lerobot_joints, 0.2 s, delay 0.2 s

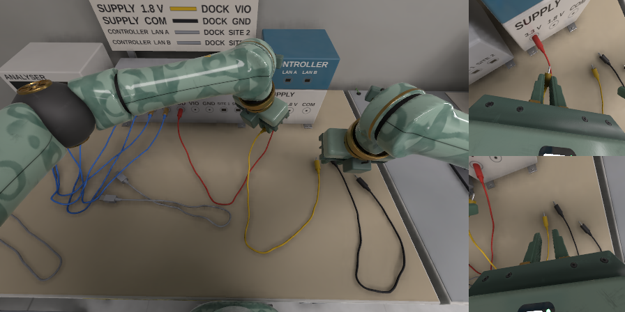R joints 67 54 -65 136 96 -121 119, 428 -216 88, 38 -3 -92, -8 -100 0, 22. L joints 86 7 -83 86 90 -90 61, 531 -80 85, 29 -27 -92, -70 -72 -1, 11. Torso joints 304. Base. Head 0 54. Camera 153 0 470, 59 0 -80, 0 -100 0
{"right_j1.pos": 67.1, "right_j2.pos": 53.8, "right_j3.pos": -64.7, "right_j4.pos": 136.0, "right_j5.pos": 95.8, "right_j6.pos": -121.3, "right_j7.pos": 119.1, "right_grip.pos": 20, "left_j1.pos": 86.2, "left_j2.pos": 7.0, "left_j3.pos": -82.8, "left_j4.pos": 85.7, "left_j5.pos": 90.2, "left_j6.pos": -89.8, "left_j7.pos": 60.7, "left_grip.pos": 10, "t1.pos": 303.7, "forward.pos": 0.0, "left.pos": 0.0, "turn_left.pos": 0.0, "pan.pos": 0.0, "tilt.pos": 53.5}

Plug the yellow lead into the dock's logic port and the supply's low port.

{"right_j1.pos": 64.3, "right_j2.pos": 53.2, "right_j3.pos": -64.6, "right_j4.pos": 134.0, "right_j5.pos": 91.4, "right_j6.pos": -119.0, "right_j7.pos": 116.2, "right_grip.pos": 20, "left_j1.pos": 86.2, "left_j2.pos": 7.0, "left_j3.pos": -82.8, "left_j4.pos": 85.7, "left_j5.pos": 90.1, "left_j6.pos": -89.7, "left_j7.pos": 60.7, "left_grip.pos": 0, "t1.pos": 303.7, "forward.pos": 0.0, "left.pos": -0.1, "turn_left.pos": 0.0, "pan.pos": 0.0, "tilt.pos": 53.4}
